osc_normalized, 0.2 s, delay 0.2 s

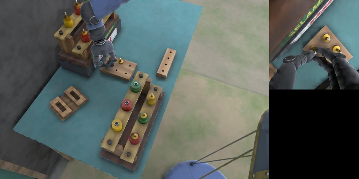R 842 -314 63, -6 -5 -100, -71 -70 7, 0, tips 0 -10 177, 15 13 179, -15 4 175. Base. Camera 425 231 944, 20 -46 -86, -90 -43 2

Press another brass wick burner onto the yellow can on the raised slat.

[-0.003, -0.003, 0.061, 0.000, 0.000, 0.000, 1.00, 0.000, 0.000, 0.000, 0.000, 0.000, 0.000, 0.000, 0.000, 0.000, 0.000, 0.000, 0.000]
